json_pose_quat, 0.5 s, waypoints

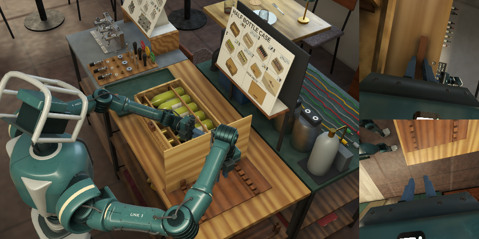R 481 -351 385, -1 0 -100, 99 -12 -1, 24. L 636 -88 233, 29 -96 1, 0 1 100, 18. Base. Camera -102 -911 1483, 41 56 -72, 81 -59 0
{"right": {"position": [0.481, -0.351, 0.385], "rotation": [0.002, -0.747, -0.665, 0.002], "gripper": 0.024}, "left": {"position": [0.636, -0.088, 0.233], "rotation": [0.702, 0.696, 0.106, 0.104], "gripper": 0.018}, "base": [0.000, 0.000, 0.000]}

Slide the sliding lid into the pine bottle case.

{"left": {"position": [0.617, -0.089, 0.342], "rotation": [0.708, 0.695, 0.088, 0.089], "gripper": 0.009}}
